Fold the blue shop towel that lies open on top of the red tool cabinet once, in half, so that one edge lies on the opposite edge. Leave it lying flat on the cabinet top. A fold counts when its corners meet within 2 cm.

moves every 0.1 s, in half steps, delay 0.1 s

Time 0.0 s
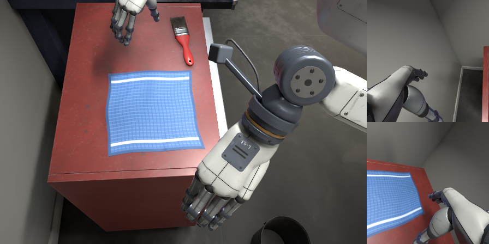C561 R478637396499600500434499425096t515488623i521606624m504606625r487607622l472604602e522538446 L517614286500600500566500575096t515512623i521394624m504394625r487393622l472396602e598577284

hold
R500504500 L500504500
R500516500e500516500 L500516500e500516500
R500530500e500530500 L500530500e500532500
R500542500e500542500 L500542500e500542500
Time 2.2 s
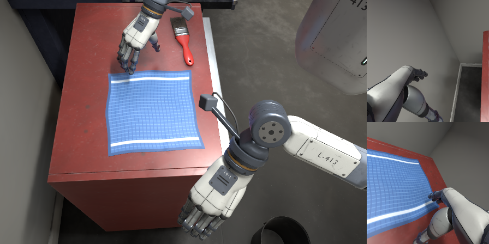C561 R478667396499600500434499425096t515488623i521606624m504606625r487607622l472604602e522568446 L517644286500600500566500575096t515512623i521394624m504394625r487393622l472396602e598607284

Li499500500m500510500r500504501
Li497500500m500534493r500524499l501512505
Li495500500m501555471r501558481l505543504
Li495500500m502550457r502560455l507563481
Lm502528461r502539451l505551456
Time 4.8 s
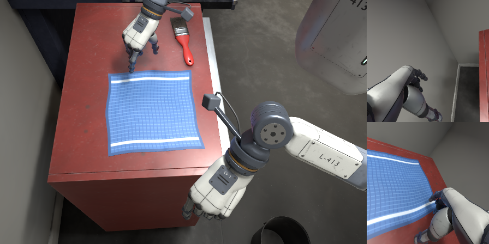C561 R478667394499600500434499425057t515497624i515596625m506543575r490540566l479539560e522569446 L517644287500600500571500570055t515503625i515409626m506457575r490460566l478461559e599608284

R490502465t500513500i500487500 L502508528500538500500t500491500i500511500
R489502457t500513500i500488500 L503508532500538500500t500490500i500511500
R486502454t500512500i500487500 L504510536500538500500t500490500i500511500
R486502454t500511500i500488500 L504512536500538500500t500491500i500512500
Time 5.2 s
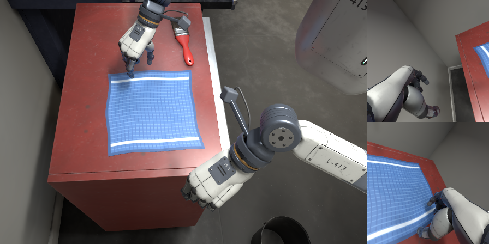C561 R476667386499600500434500424035t515512624i515580625m506543575r490540566l479539559e519572444 L517646293500600500588500547037t515491625i515422626m506457575r490460566l478461559e603609282

R486502454t500509500i500488500 L504512538500538500500t500491500i500506500
R486502452500496500500t500509500i500495500 L504512536502538500500t500491500i500506500
R486502454500490502500t500504500i500496500 L504512536502538500500t500490500
R488502453500484502500t501505499i501492499m500501499 L502512536500538500500t500498499i500506499
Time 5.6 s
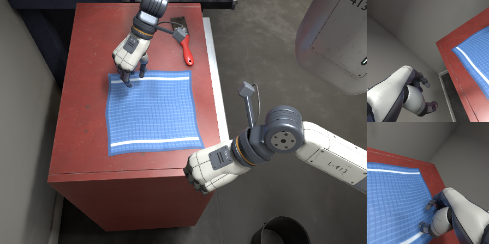C561 R473668376500600500436500423018t515523624i515569625m506543574r490540566l479539559e515578441 L518649301500600500598500520021t515480625i515431626m506457574r490460566l478461559e605611282

R488502453500480502500t500501500i500498500m500501500 L502514536500538500500t500489497i501513496m500500498r500499498l501500498e503500497
R488502452500478502500t500506499i500494499 L504514536502540500500t500498499i500502499m500499500r500500499l501500500
R488502452501476504500t499500500i499502500 L503514532502538500500t501491499i501505499m500500499r500500499l500500499
R488500452499476504500t499501500 L503516534500538502500t501488498i501507498m500500497r500500497l500499498
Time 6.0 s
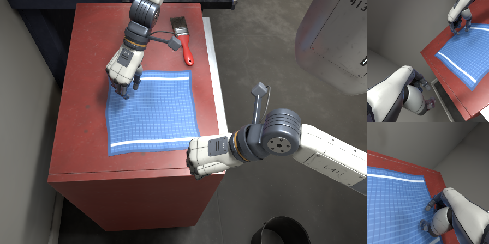C561 R470669366498600501448500415012t515528624i516564625m506544574r490540566l479539559e512589440 L519651309500600500600500491010t515473623i516439624m506456574r490460565l479461559e606611281

R488502452499478504500t500499501 L504516536500538500500t501488497i502510497l501500497
R488502452501478504500 L504516536500538500500t499505501i499492502m500500502r500500501l500500502
R488502452501478504500 L503518534500538500500m500500502r500500502l500500502
R488502452500476502500 L503520534500538500500t499510503i498488503m500500502l500500502
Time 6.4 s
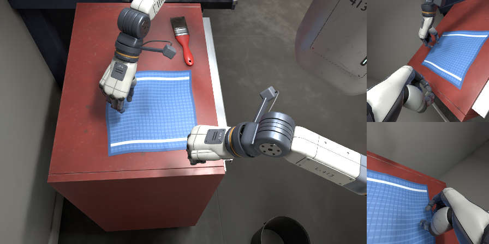C561 R467669354495600500465499406013t515527625i515566625m506544574r490540566l479539559e511608432 L520656318500600500591500460007t515469623i516437625m506457573r490460565l479461559e604613283

R488502452500478502500 L503520532500538500500m500500501r500500501l500500501
R488502452501478504500 L503520532502540500500
R488502452501478504500 L503522532502540500500
R488502452501478504500 L502524530500538500500
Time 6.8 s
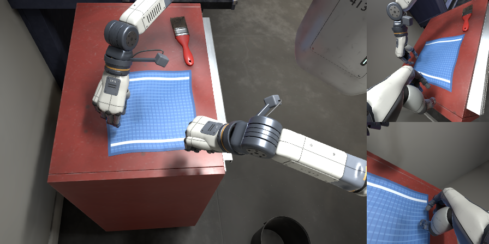C561 R465670345494600500479499402013t515527625i515566625m506544574r490540566l479539559e509615424 L520659324500600500578500438013t515473624i515433625m507457574r490460566l479461559e601615285

R488502453501478504500 L502524528500538500500
R488500453501478504500 L504526528500538500500
R488500455500478502500 L503526524500538500500
R491502459500478502500 L502524520500538500500
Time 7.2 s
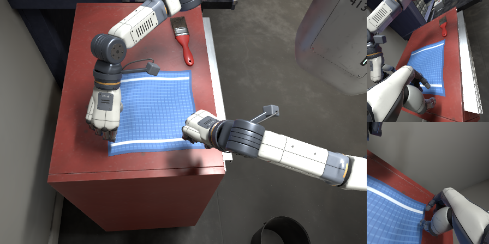C561 R462670335492600500495499400013t515527625i515566625m506544574r490540566l479539559e507619411 L521665330500600500558500418013t515473625i515433625m507457574r490460566l479461559e597617290

R492502465500478502500 L501522516500538500500
R492500473501480504500 L501518512500540500500e471488525
R494500481501486504500 L500514508500536500500e471476518
R497500488500490502500 L501508504500526500500e478480513
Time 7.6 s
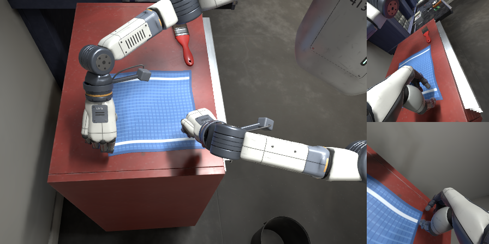C561 R460670328490599499512500401013t515527625i515566625m506544574r490540566l479539559e506619398 L521670334500600500529500404013t515473625i515433625m507457574r490460566l479461559e589616297

R498500492 L500504502500516502500e488492509
R500500498500498500500 L500502502
R500500500
hold
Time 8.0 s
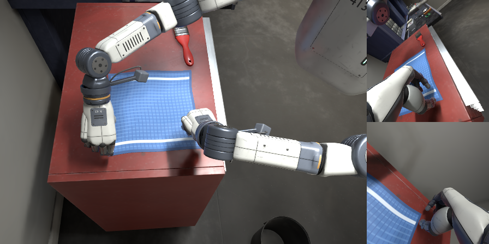C561 R460670327490599499514500401013t515527625i515566625m506544574r490540566l479539559e505619396 L521670334500600500522501402013t515473625i515433625m507457574r490460566l479461559e588615298

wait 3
R502508502 L500508500
R505520503 L498520500
R505528503 L498528502
R505530503 L498532502
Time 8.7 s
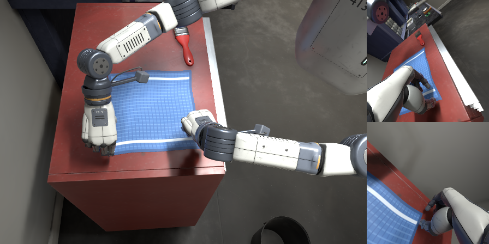C561 R460672327490599499514500401013t515527625i515566625m506544574r490540566l479539559e506620396 L521672334500600500522500402013t515473625i515433625m507457574r490460566l479461559e587616299

R502524502 L498528502
R500520502 L500522500
R500514500 L500514500
R500510500 L500508500
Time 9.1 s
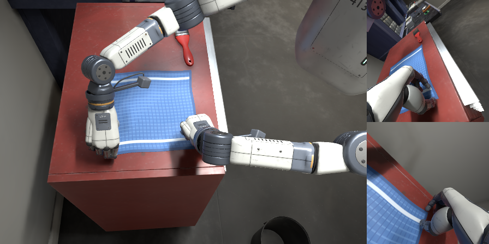C561 R461678328490599499514501401013t515527625i515566625m506544574r490540566l479539559e507622395 L521679334500600501522501402013t515473625i515433625m507457574r490460566l479461559e587618301

R500508500 L500508500
hold
R498508500500500500500 L500506498
L500506498500502498500
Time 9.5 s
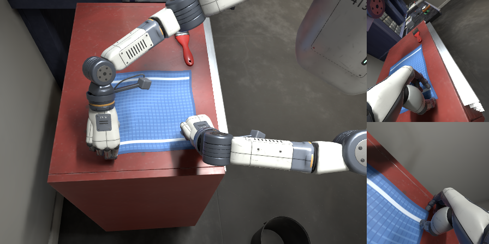C561 R461678328489599499514500401013t515527625i515566625m506544574r490540566l479539559e507622395 L521679334499600501522501402013t515474625i515434625m507457574r490460566l479461559e587618302

Rt500500499 L500504498
Rt500503499i500498500 Lt500496500i500502501
R500506502t500505499 L500506500t500494499i500503499
R499506506t501509499i501494499m500500498r500500498l500500498 L499506504t501489497i501509497m500500497r500500498l500500498
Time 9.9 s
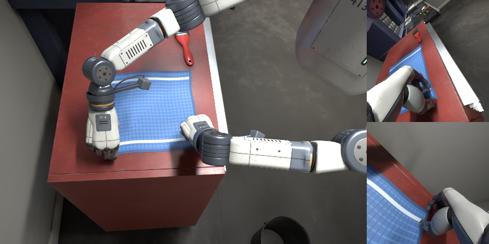C561 R460678328489599499514500401012t515528624i515565625m506544574r490540566l479539559e507622395 L521678334500600501521501402011t515472625i515435626m507457574r490460566l479461559e586618302

R498506511t501512497i502490497m500500497r500500497 L499506504t501485496i502514496r500500497l501500497
R498506511t501513496i502487496l501500497 L499504506m500500497
R500506510t500509497m500500497r500500497 L499502506m500500497r500500497l501499497
R500504508m500500497r500500497l501501497 L499502506m500500497r500500497
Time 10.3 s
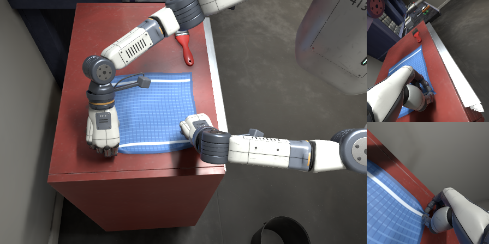C561 R460679329490599499514500401000t516540621i517556622m506544571r490540563l479539557e507622396 L520679336500600500521500402000t516460622i517445623m507457571r490460563l479461557e586618302

R498504509m500500497 L497504507t501494498i501505498m500500497l500500498
R498506509t500504499i500496499m500500497r500500497l500500498 L497504507t500493498i501506498m500500497r500500497l500500498
R497506507t500505499i500495499m500500497l500500498 L499506504m500500497l500500498
Rm500500497r500501497l500500498 Lm500500497r500499497l500499498
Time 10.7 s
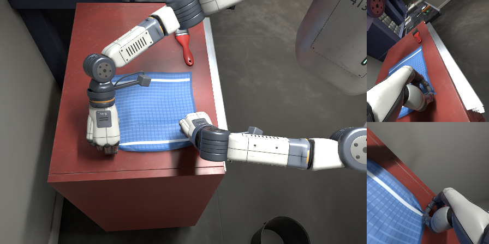C561 R460679330489599498514500401000t516541621i516556623m506544567r490540559l479540554e507622398 L520679337500600500521500402000t516460622i517445623m507456567r491460559l479460554e586618303

Rt501506499i501494499m500500497l500501498 Lm500500497l500499498
Ri501493498m500500497r500501498l500501498 Lt500492498i501507498
Rr500501499 Lm500499498r499499499l500499499
Rt501507498i501492498m500501498r500501499l500501499 Ll500499499
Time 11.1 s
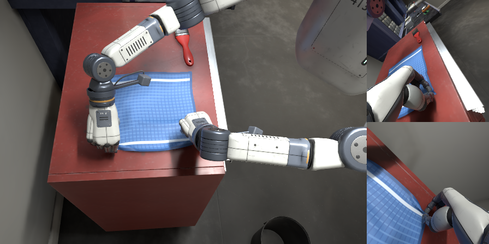C561 R460679330489599498514500401000t516541622i516556623m506544564r490541557l478541552e507622398 L520679337500600500521500402000t516460623i517445623m507456564r490459557l478459552e586618303

L500506502t500491497r499499499
R497500505t501508497r499501499 L498498502i501508497r500499499
R495490507t501509497i502491497r499501499 L499486504
R496474509 L500470508r500498499e500478482
R496460511r500501500 L503460512e500472480
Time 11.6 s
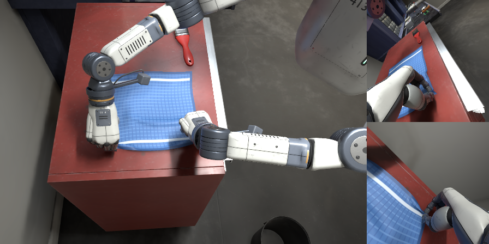C561 R460678331490599499514500401000t516540623i516555624m506545563r490542556l478542551e507622398 L520678338500600500521500402000t516460623i516445623m507455563r490458556l478458551e586618303

R498468509 L502472508
L499488504
R498500500
hold
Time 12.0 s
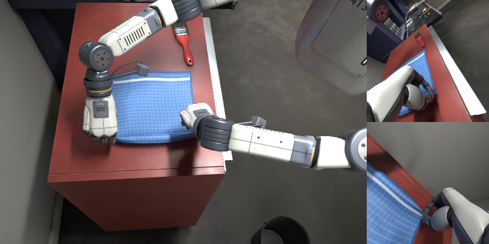C561 R459672333489599499514500401000t516540623i517555624m506545563r490543556l478542551e506620401 L520672339500600500521500402000t516460623i516445623m507455563r490457556l478458551e586614300

hold
hold
hold
R503500483 L503502485
R505500464 L505502466
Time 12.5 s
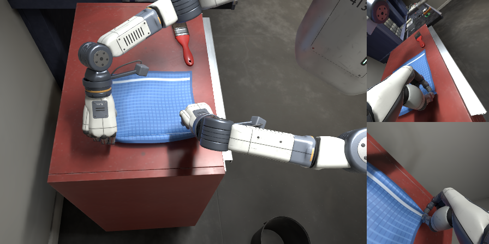C561 R459672333490599499514500401000t516540623i517555624m506545563r490543556l478542551e506620401 L520672339500600500521500402000t516460623i516445623m507455563r490457556l478458551e586614300

R507502439 L509502439
R509502420 L511502420
R512500414 L512502414
R511500418 L511502416
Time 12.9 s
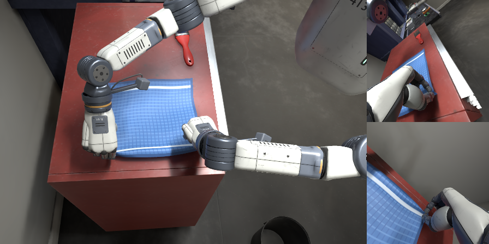C561 R461673321490600499514500401000t516540623i517555624m506545563r490543556l478542551e506619390 L522672327500600500521500402000t516460623i516445623m507455563r490457556l478458551e588614297

R509500437 L509502435
R506500460 L506502462
L503500485
R499500496 L499500496
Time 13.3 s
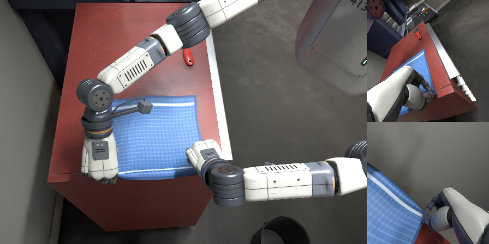C561 R463673307490600499514500401000t516540623i517555624m506545563r490543556l478542551e509616376 L524673314500600501521501402000t516460623i516445624m507455563r490457556l478458551e590613295

hold
hold
hold
hold
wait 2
